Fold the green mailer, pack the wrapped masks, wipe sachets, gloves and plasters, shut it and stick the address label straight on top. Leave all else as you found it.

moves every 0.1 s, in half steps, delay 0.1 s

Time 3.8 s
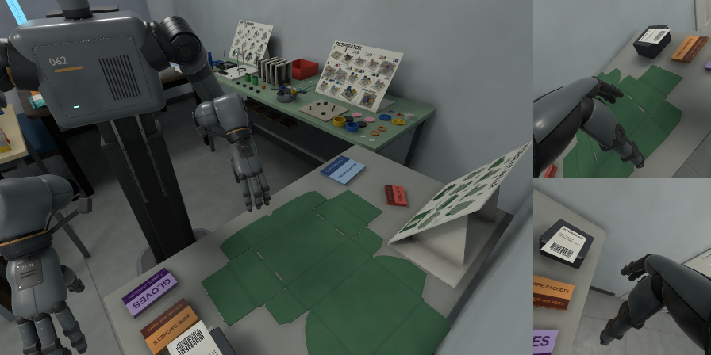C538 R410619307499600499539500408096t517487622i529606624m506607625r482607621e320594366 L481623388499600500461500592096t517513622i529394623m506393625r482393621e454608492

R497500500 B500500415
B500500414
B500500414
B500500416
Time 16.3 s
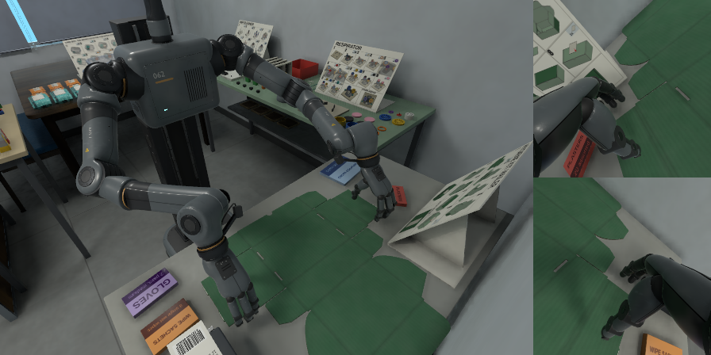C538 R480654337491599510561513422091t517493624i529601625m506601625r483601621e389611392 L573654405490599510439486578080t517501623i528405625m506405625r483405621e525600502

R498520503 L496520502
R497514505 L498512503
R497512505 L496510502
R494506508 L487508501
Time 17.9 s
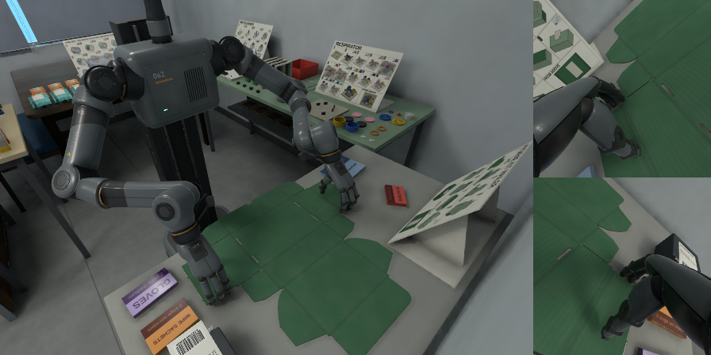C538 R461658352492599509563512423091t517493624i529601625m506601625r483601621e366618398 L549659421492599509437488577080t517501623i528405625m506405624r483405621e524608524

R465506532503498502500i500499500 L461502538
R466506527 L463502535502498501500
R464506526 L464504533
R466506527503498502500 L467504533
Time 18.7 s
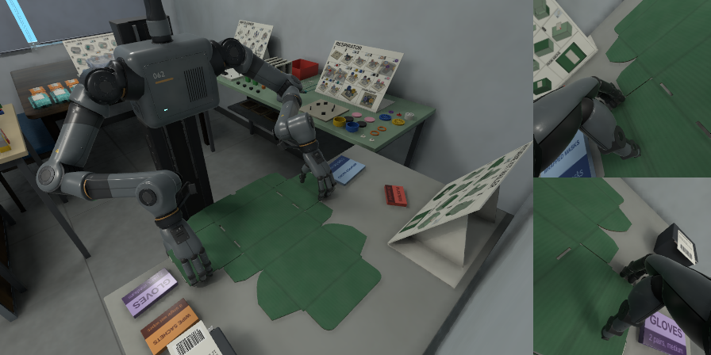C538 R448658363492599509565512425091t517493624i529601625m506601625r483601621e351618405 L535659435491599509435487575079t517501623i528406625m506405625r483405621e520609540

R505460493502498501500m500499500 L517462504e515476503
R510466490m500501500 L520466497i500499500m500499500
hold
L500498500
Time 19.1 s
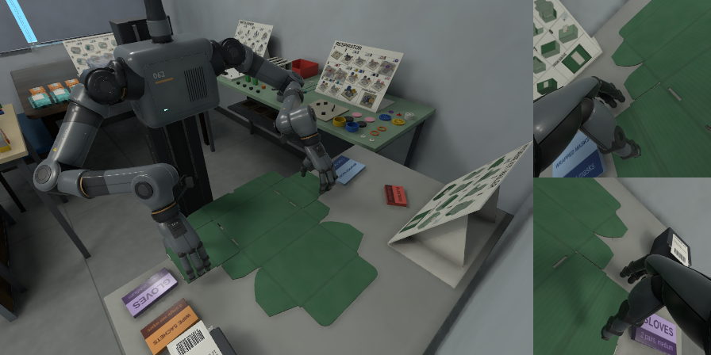C538 R447652364491599509566513426090t517493624i528600625m506599625r483601621e350617403 L536653437490599510435486575079t517501623i528407625m506406624r483405621e522606542

Rm500501500
R501498508i500501500 L503498500499498502500
R517498542495492494500 L520490497491498513500
R534496580488482486500 L535482493483498524500
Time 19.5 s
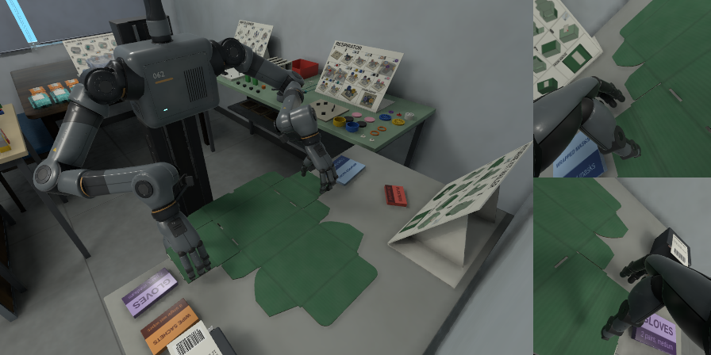C538 R447652364491599510565513426091t517493624i528600625m506601625r483601621e350617403 L536653437490599510435486575079t517501623i528406625m506405624r483405621e522606542

R542492601486478482500 L543476494479498529500
R542490603486478482500e492518526 L545476495479498529500
R542492601486478482500 L543476491478496528500
R542494601487476481500 L540478489476496530500
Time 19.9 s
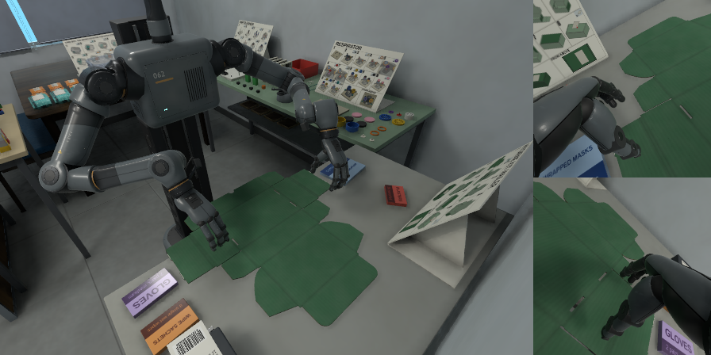C538 R457650386503600497578496437091t517493624i529601625m506601625r483601621e348621409 L545648434467594494437483576079t517501623i528406625m506405624r483405621e522604544

R542494601487476481500 L530486489478496531500
R539494601487478484500 L521494488479494529500
R533506602490478483500 L516500484479492529500
R526522595491478481500 L514502483479492529500
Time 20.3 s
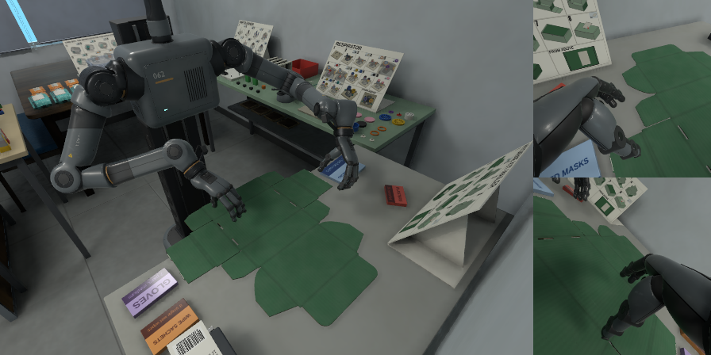C538 R466649407518598489585479452091t517493624i529601625m506601625r483601621e349626416 L550644431448582478438481577079t517501623i528406625m506405624r483405621e522605543

R516532558493486485500 L513504482479494529500
R503536520495494489500 L513504482479494529500
R497532500496498488500 L511504481479492529500
R496524499496500485500e473496525 L510506483479492529500
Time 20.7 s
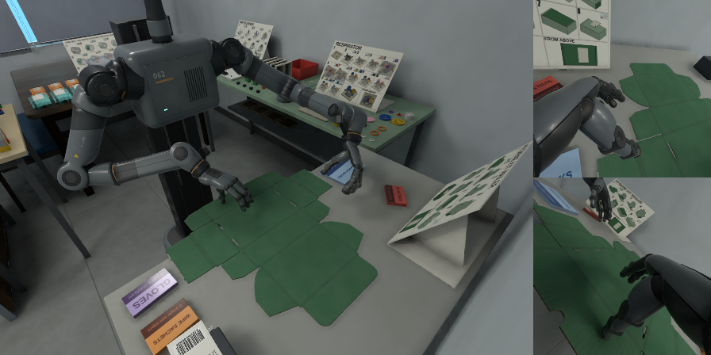C538 R469656417529595485587468461091t517493624i529601625m506601625r483601621e347629424 L553644427432564463439479577079t517501623i528406625m506405624r483405621e520610539

R494518501494500484500 L510504483479494529500
R493518503493500485500 L510504483480494528500
R494518501493500485500 L510504483480492528500
R494518501493500485500t500499500 L510506483481492531500
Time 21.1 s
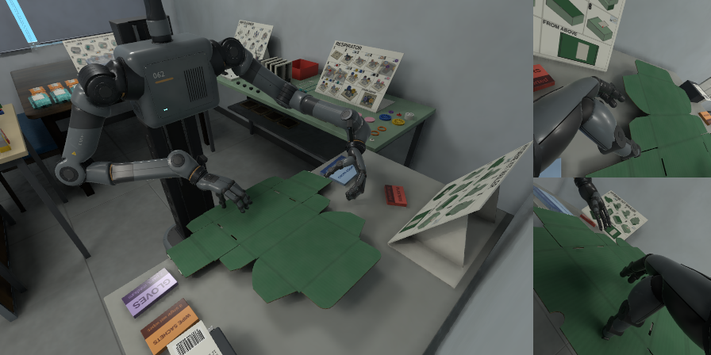C538 R469659418539590481582457463091t517493624i529601625m506601625r483601621e342629430 L555644422423541452440478577079t517501623i528406625m506405624r483405621e518615533

R494514501497500490500 L509504480481492531500
L509504480479494529500
L509504480479494529500
L508504481480494528500
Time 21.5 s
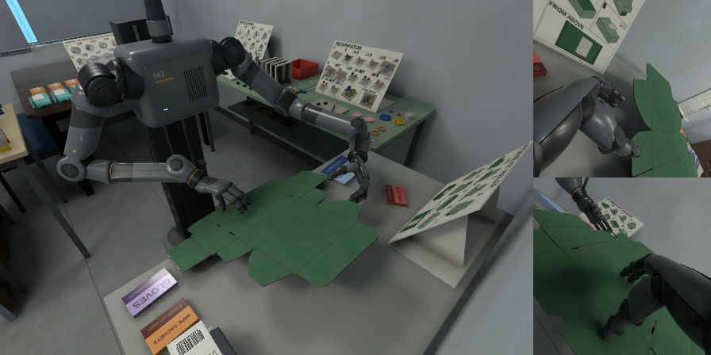C538 R468661418544588479580452465092t517492623i529601625m506601625r483601621e339629436 L557644418419515444442476578079t517501623i528406625m506405624r483405621e515618525

L505502489488494516500
hold
hold
hold
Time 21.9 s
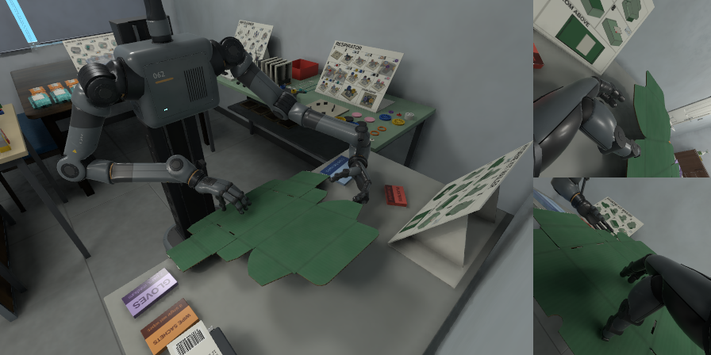C538 R468661418544588479580452464092t517492623i529601625m506601625r483601621e339629436 L558644416420502441442476578079t517501623i528406625m506405624r483405621e514620519

Rt500501500
hold
R501502498
Rt499501500
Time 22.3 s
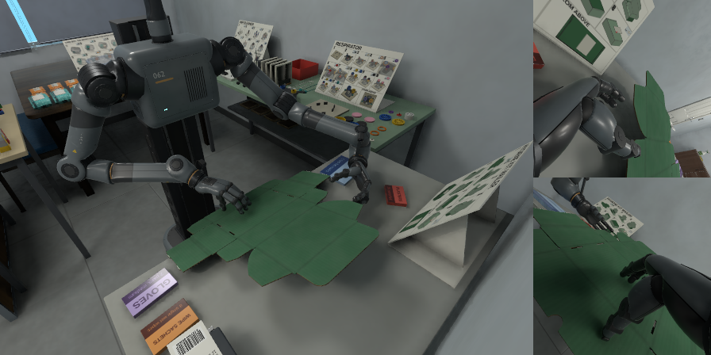C538 R468661418544588479580452464092t517492623i529601625m506601625r483601621e339629436 L558644416420503440442476578079t517501623i528406625m506405624r483405621e514620520

hold
hold
Rt499501499 L479502481500504500500
Rt499500499 L461504462500506500500
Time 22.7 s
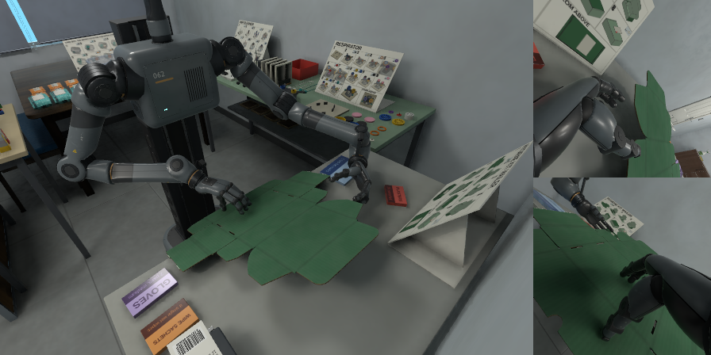C538 R468661418544588479580452464092t517492623i529601625m506601625r483601621e339629436 L558644416420503441442476578080t517501623i528406625m506405624r483405621e514620520

Rt499498498 L452504454500506500500
R501500498500500500500t499496498 L457502457500506500500
R505498496505500511500 L474494474e502500494
R509498494509500521500 L492488494500502500500
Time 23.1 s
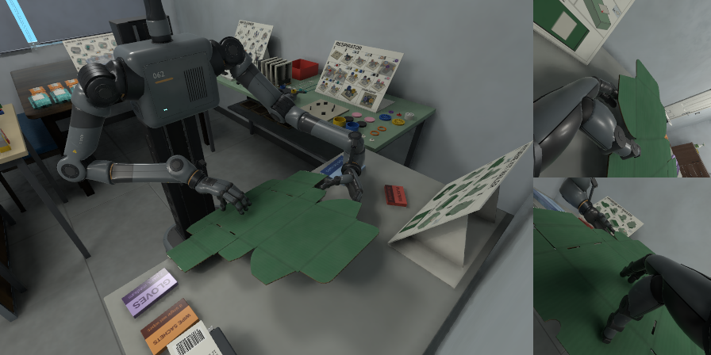C538 R468661418543588479580452464094t516490621i529601625m506601625r483601621e339630436 L549645407417503444445476580079t517501623i528406625m506405624r483405621e512621516

R511500495512500528500t500501502 L500488503500502500500
R510500497512498528500t501503503 L500488503
R507500497512498528500t501503502 L499492504500504500500
R506502499514500529500 L499500504
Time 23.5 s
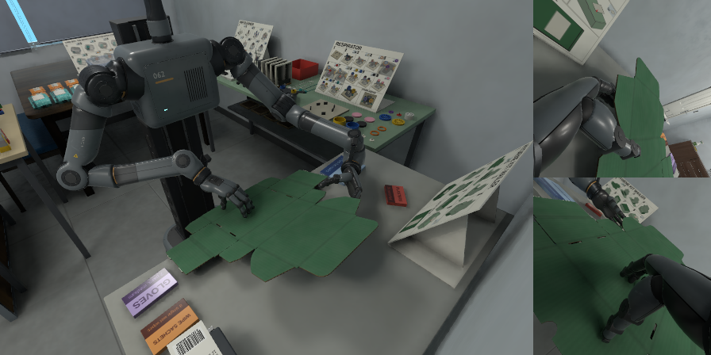C538 R470661417525596488588472461093t516492623i529601625m506601625r483601621e347629424 L547642407416502446447476581080t517501623i528406625m506405624r483405621e513621517

R506506499512500528500 L500502503500504500500
R506508499511498525500 L500504503500506500500
R504510501511500523500
R504512501511500523500 L502500501
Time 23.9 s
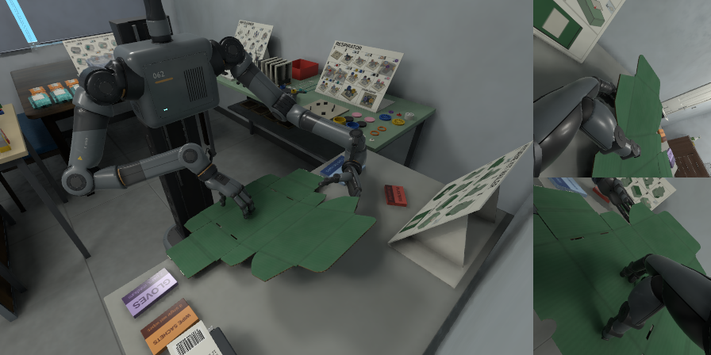C538 R470660417510599494591488460092t517492623i529601625m506601624r483601621e355629416 L547643408414503448449475583080t517501623i528404624m506405624r483405621e514620516

R502518501509498519500
R500524500508498513500 L502498501498502499500i500502501
L499486509495510489500i500503501
Rm500500502 L498474516493520478500
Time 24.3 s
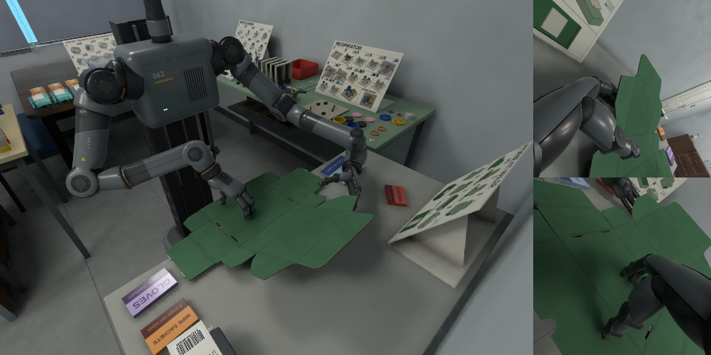C538 R471659416502600497592497460092t517492623i529601625m506601623r483601621e360629414 L547642409413503450451476584080t517501623i528405625m506405624r483405621e514620516

L497472518492526473500
L499476519491526474500
Rm500500503 L501478520492526477500
L499478522492528477500i500502500
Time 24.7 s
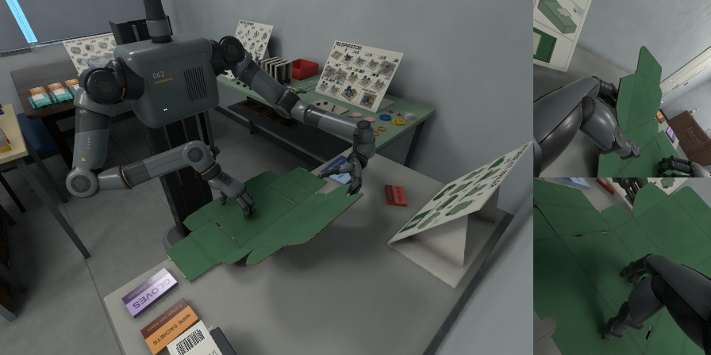C538 R471659416502600497592497460092t517492623i529601625m506601624r483601621e360629414 L546637414408518466464490593080t517501623i528405625m506405624r483405621e517616514

L498480520489530477500
L497482518489528477500
L496486517487528476500
L493488517487526476500i500503500
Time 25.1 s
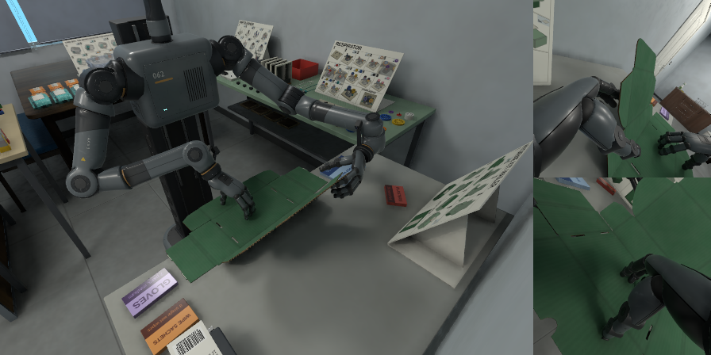C538 R471659416502600497592497460092t517492623i529601625m506601625r483601621e360629414 L545634418407530481481500598080t517501623i528405625m506405624r483405621e521611510

L488490516487526476500
L486490517489526475500
Rm500501501 L482494514493526475500
L480498511497526473500
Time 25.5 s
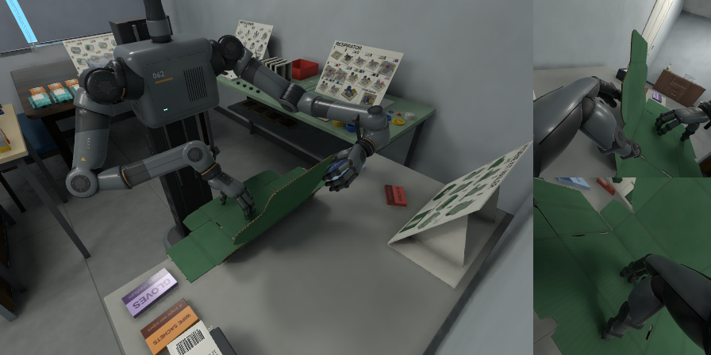C538 R471659416502600497592497460092t517492623i529601625m506601625r483601621e360629414 L542631423413548497503512599080t517501623i528405624m506405624r483405621e522608509

L480498508496524470500
L479496505495524472500
L482502502494526474500
Rm500501501 L482506497492528477500
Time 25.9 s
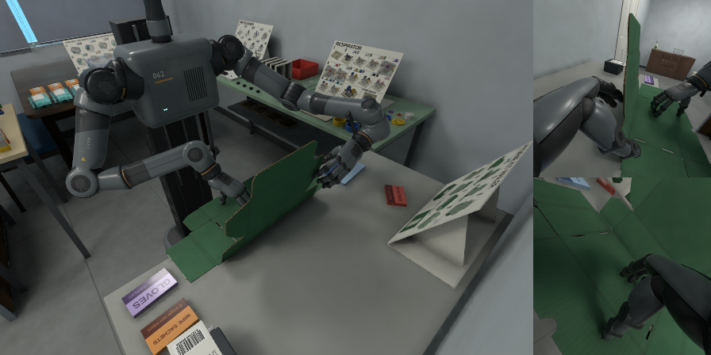C538 R471659416502600497592497460092t517492623i529601625m506601625r483601621e360629414 L538631426425566510524513596079t517501623i528407625m506405624r483405621e523607510

L482508494492530477500
L480508493492530477500
L480506493491528479500
L480508493489528477500i500500501
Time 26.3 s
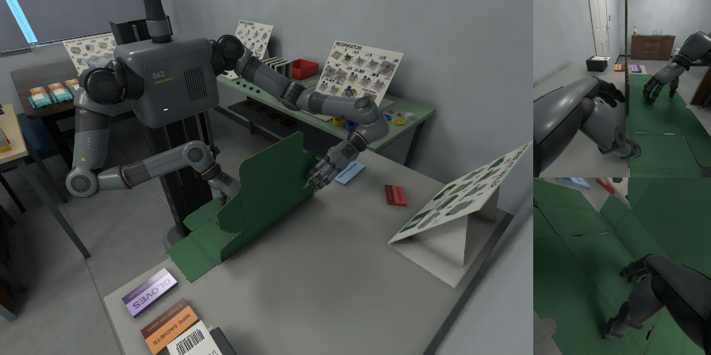C538 R471659416502600497592497460092t517492623i529601625m506601625r483601621e360629414 L534633425441579519546513588079t517501623i528407625m506405624r483405621e524605507

L479510492486526478500
L476512493483524478500i500499500
L474514492482524477500e499506512
L471516489482524477500i501494499
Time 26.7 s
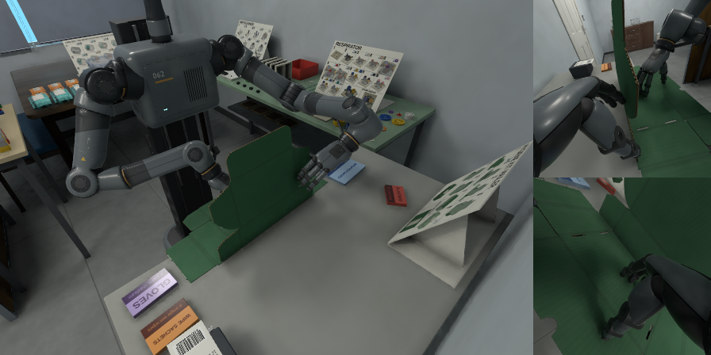C538 R471659416501600497592498460092t517492623i529601625m506601625r483601621e360629414 L530635424459589519564513576077t517501623i527412626m506405624r483405621e523606506

L465520487489520477500i501494499
L455528488496514475500
L444548485497508473500
L440560484496502475500
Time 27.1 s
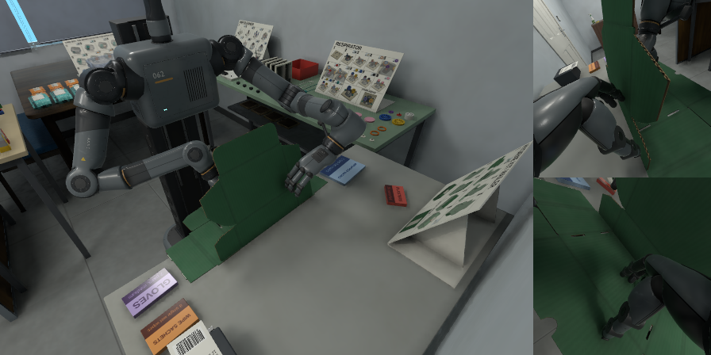C538 R471659416502600497592498460092t517492623i529601625m506601625r483601621e360629414 L523639422476596516574507567080t517501623i528405625m506405624r483405621e522608508

L461544489496500485500
L488518496
Rm500500501
hold
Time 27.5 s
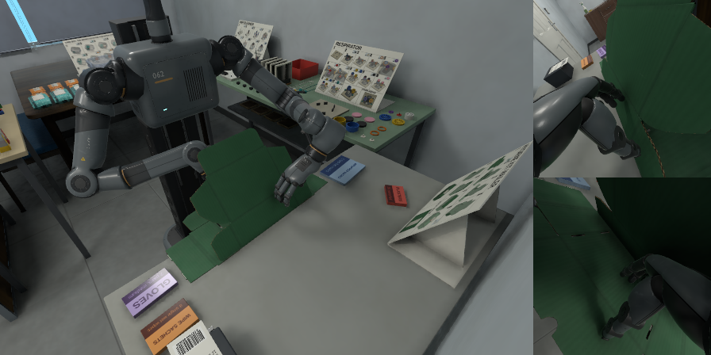C538 R471659416502600497592498460092t517492623i529601625m506601624r483601621e360629414 L515647420488598514575500566080t517501623i528404625m506405624r483405621e519613511

Li500501500
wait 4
Li500502500
hold
Li500502501
L504502498i500503501
Rt500501500m500500502 L518498486
L533492474
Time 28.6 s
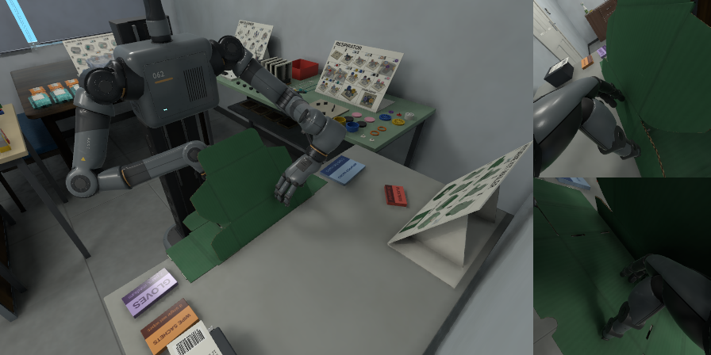C538 R471659416501600497592498460092t517492623i529601625m506601624r483601621e360629414 L515647420487598514575500566080t517501623i528405625m506405624r483405621e519613511

Rm500499502 L545492475502500501500
L552496483503500502500
Rt500499500 L553500494505498503500
L553502501505498503500
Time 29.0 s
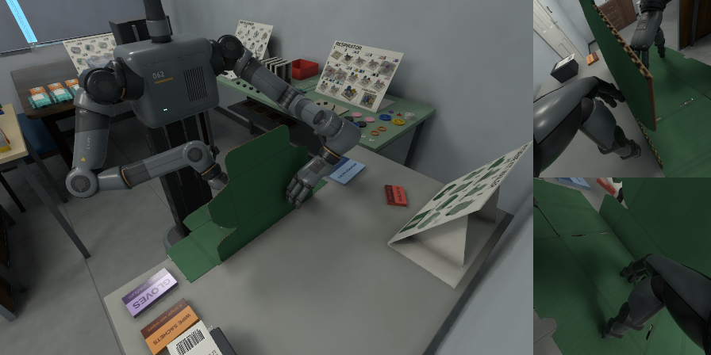C538 R471659416502600497592497460091t517493623i529601625m506601625r483601621e360629414 L525646416486598516575500566079t517501623i528406625m506405624r483405621e521608504

Rm500500501 L553506508505496503500
L555508512505494503500
L556510518503494502500
L555510522500494500500i500499500
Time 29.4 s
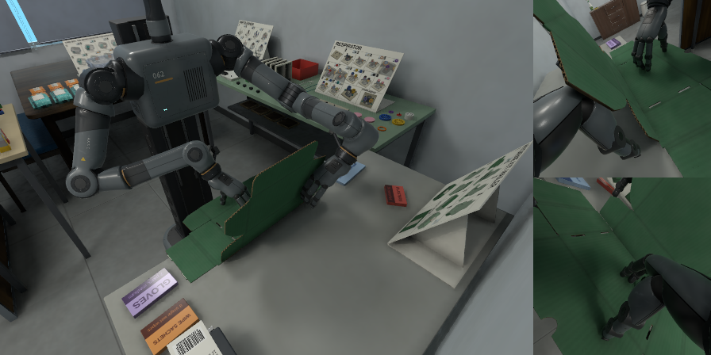C538 R471659416502600497592497460092t517492623i529601625m506601625r483601621e360629414 L536647418482597518573500569079t517501623i528407625m506405624r483405621e522604500

L555510527498494499500
L554510528500494500500
L551510529500494500500
L550508530501494498500
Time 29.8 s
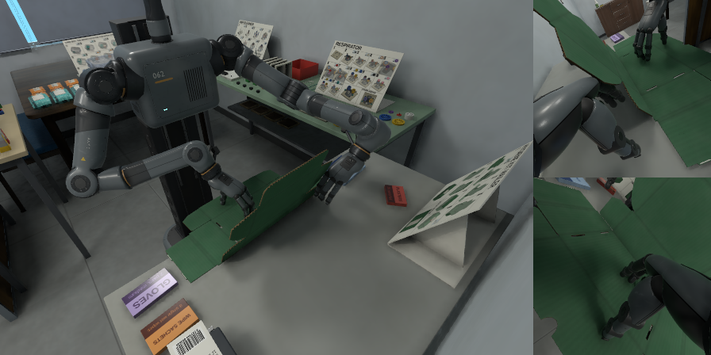C538 R471659416502600497592498460092t517492623i529601625m506601624r483601621e360629414 L547648424481597517569501572079t517501623i528406625m506405624r483405621e524602501

L552508537500494497500
L555504544496494495500
L540490561493494490500
R497518500 L520476568489496487500
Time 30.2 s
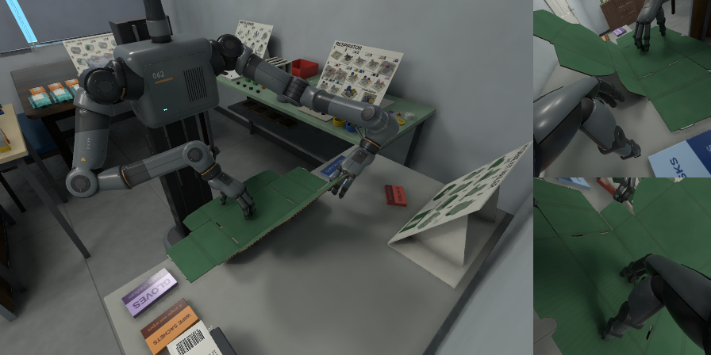C538 R471659416502600498592498460092t517492623i529601625m506601624r483601621e360629414 L558649433484598514566500575079t517501623i528406625m506405624r483405621e526600504

R496500502e507496490 L506480546491500491500
R496482502e512494486 L503492517
R500482497
Rm500500499
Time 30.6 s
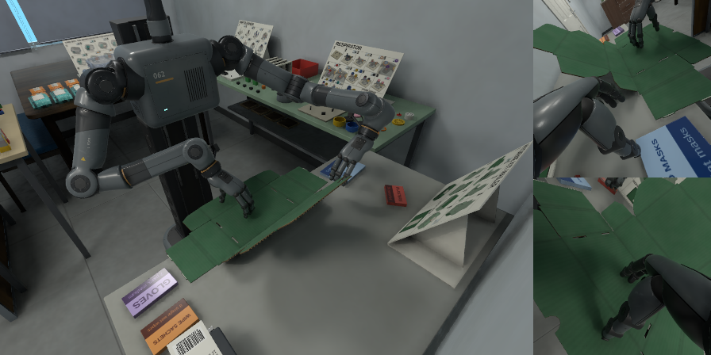C538 R470658417499600499592500460092t517492623i529601625m506601626r483601621e361628412 L560646441489599509566500576079t517501623i528406625m506405624r483405621e527603518

Rm500500499 L498500499
hold
hold
R501500498
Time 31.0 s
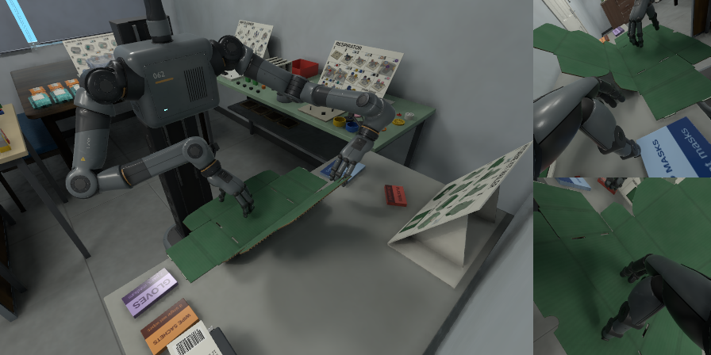C538 R470657417499600499592501460092t517492623i529601625m506601625r483601621e361628412 L560646440489599509566500575079t517501623i528406625m506405624r483405621e527602518

hold
L500502500
hold
hold
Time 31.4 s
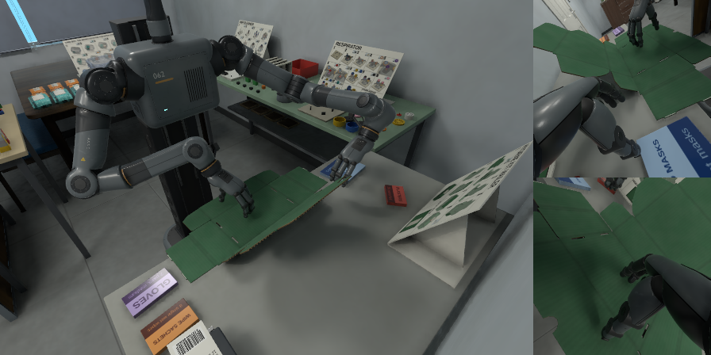C538 R470657417498600500592501460092t517492623i529601625m506601625r483601621e362628412 L560646440488599510566500575079t517501623i528406625m506405624r483405621e527602518

hold
R486492500499486494500t500507500i500495500m500495500r500495500 L462506519496498495500t500494500i500504499m500506500r500504500e492516556
R471486496498470489500t500512500i499489500m500489500r501489500 L423510539494498491500
R461482497498464486500i499489500m500489500r501490500 L403510544493498490500i500504500r500505500
R460484498498464486500t500509501i500497500m500497500r500495500 L400510530491500491500t500494500i500503500m500502500
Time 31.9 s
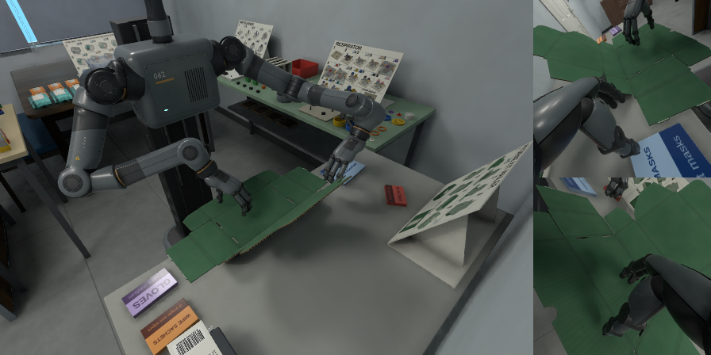C538 R468655416502600499595497470080t517499624i528595625m506596625r483595621e356625410 L553648444492599508565500576071t517497623i528409624m506409624r483408621e525606529

R462484495499464487500t500502500i500500499m500499500 L402516504492502494500t500499500i500501500
R463486493499464487500i500499500m500499500r500499500 L408520481495502497500
R462488495499466484500i500498500m500498500 L414518466497502498500t500502500
R458488500501470481500 L417512458497502498500
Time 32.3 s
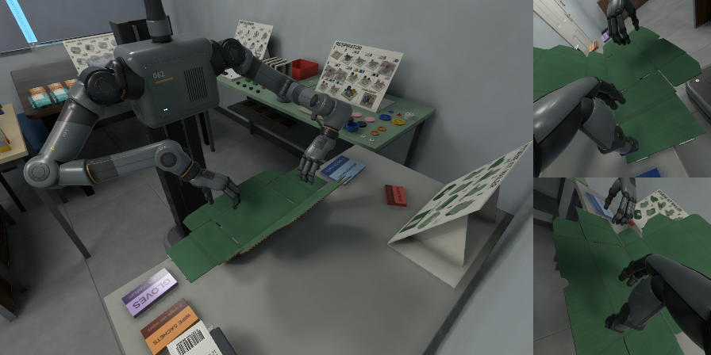C538 R459652415513599499599487498068t517505624i528590625m506591625r484590621e341613406 L532650446498600502565500576066t517494623i527411624m506411624r484411621e518611542

R460490504504480473500 L423506446
R464496506506488467500 L430502433
R464502506507490463500 L432502427
R461502507507490463500 L432506427
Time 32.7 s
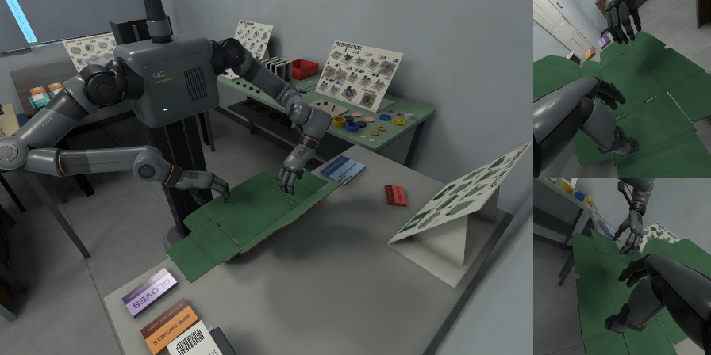C538 R451649416531595504594468513068t517505624i527589625m506589625r484590621e327598407 L515652434499600501566500575067t517495623i527411624m506411624r484411621e516616536

R461502507507490463500 L435510429502500497500
R461504507508490464500 L440514436505500493500
R465510507508494464500 L461528455503500495500
R471516509508500464500 L482540477502500497500
